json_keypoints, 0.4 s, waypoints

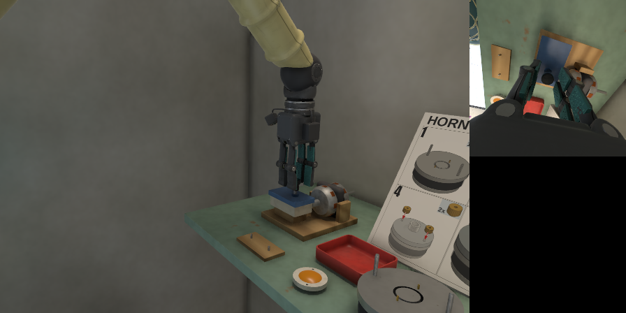R 783 -133 115, -1 0 -100, 100 -10 0, 36. Camera 204 -656 367, 59 76 -26, 79 -61 0
{"arm": {"points": [783.8, -132.1, 234.6, 755.5, -129.7, 114.7, 810.9, -135.3, 114.5]}}

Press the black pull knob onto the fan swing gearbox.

{"arm": {"points": [779.6, -131.7, 265.8, 745.9, -128.7, 145.9, 812.2, -135.3, 145.6]}}
